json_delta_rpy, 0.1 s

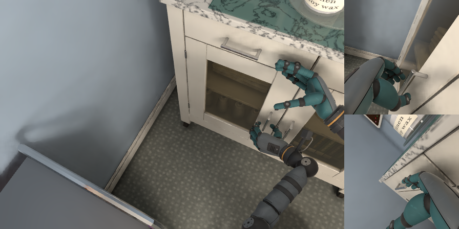R 536 -19 838, 46 89 0, 88 -45 12, 96, tips 15 -12 123, 21 106 124, 4 106 125, -13 107 122, -28 104 102. L 567 -76 469, 74 -35 -57, -43 -91 0, 33, tips 15 -25 124, 21 -71 125, 4 -74 125, -12 -74 122, -28 -76 109. Camera 237 297 1475, 43 -5 -90, -29 -95 -8

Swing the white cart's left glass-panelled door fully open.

{"left": {"grip": 0.37, "thumb": {"thumb_x": 0.0, "thumb_y": -1.5, "thumb_z": -0.2}, "index": {"index_x": 0.0, "index_y": 1.0, "index_z": -0.3}, "ring": {"ring_x": 0.0, "ring_y": 1.4, "ring_z": 0.0}, "little": {"little_x": 0.0, "little_y": 1.4, "little_z": 0.0}}}
